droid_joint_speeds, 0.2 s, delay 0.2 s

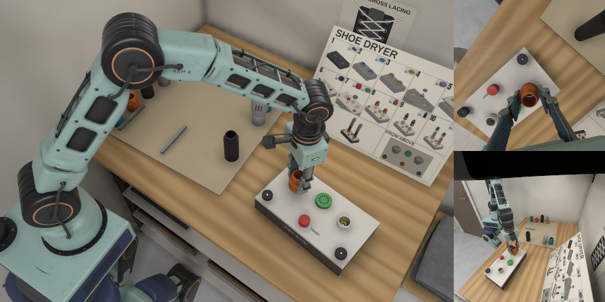R joints 35 35 -14 90 10 55 -13, 412 -385 906, 1 -1 -100, 63 77 0, 41. Torso joints 305. Base. Camera -115 -528 1746, 49 33 -81, 52 -86 -4

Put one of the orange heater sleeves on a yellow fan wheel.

[0.01, 0.05, 0.01, 0.03, 0.01, -0.08, -0.01, 0.78, 0.000, 0.000, 0.000, 0.00]
